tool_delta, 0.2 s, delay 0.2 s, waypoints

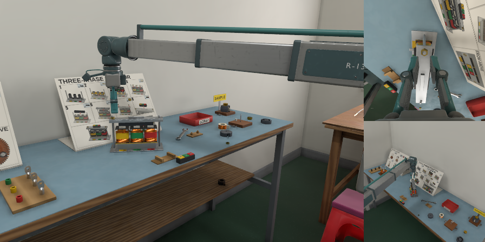R -253 222 992, 0 100 0, -25 0 97, 20. Base. Camera 384, 0 26 97, 100 -1 0

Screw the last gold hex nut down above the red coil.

R398494478500500425519 B499500500
